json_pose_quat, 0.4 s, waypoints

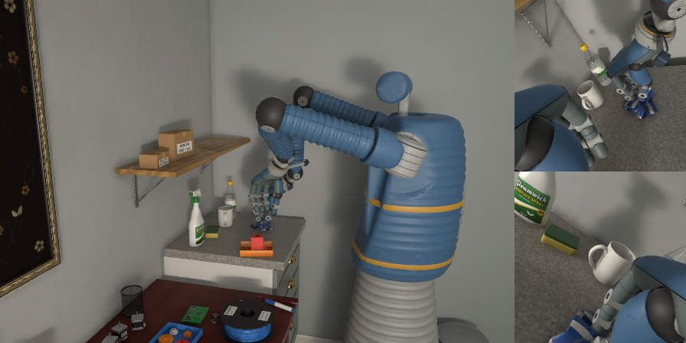R 668 -350 909, 7 1 -100, 100 0 7, 0, tips 27 65 196, 37 88 200, 8 84 198, -22 82 194. L 569 -79 1066, 0 0 -100, -77 64 0, 41, tips 27 -41 198, 37 -108 199, 7 -108 199, -22 -109 194. Camera 128 1709 1637, 26 -94 -21, -96 -27 0
{"right": {"position": [0.668, -0.350, 0.909], "rotation": [0.024, 0.705, 0.708, 0.028], "gripper": 0.000, "thumb": [0.027, 0.065, 0.196], "index": [0.037, 0.088, 0.200], "middle": [0.008, 0.084, 0.198], "ring": [-0.022, 0.082, 0.194]}, "left": {"position": [0.569, -0.079, 1.066], "rotation": [0.000, -0.424, 0.906, 0.002], "gripper": 0.041, "thumb": [0.027, -0.041, 0.198], "index": [0.037, -0.108, 0.199], "middle": [0.007, -0.108, 0.199], "ring": [-0.022, -0.109, 0.194]}}

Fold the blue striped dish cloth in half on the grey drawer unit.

{"right": {"position": [0.680, -0.351, 0.904], "rotation": [0.003, 0.706, 0.709, -0.003], "thumb": [0.030, 0.084, 0.189], "index": [0.036, 0.074, 0.194], "middle": [0.008, 0.079, 0.196]}, "left": {"thumb": [0.027, -0.042, 0.198]}}
